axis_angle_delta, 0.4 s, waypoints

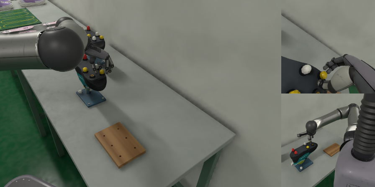R 401 -327 184, -1 0 -100, 54 -84 0, 25, tips 12 20 105, 20 59 106, 5 58 105, -8 34 55. Base. Camera -194 -743 619, 73 31 -61, 40 -92 2

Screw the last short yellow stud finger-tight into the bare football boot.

position: 0.1 0.1 -0.1; rotation: 0.01 0.00 1.00 23.2; gripper: 2.6; thumb: 0.0 -0.1 0.0; index: 0.0 0.0 0.0; middle: 0.0 0.0 0.0; ring: 0.0 0.0 0.0
base: 0.0 0.0 0.0
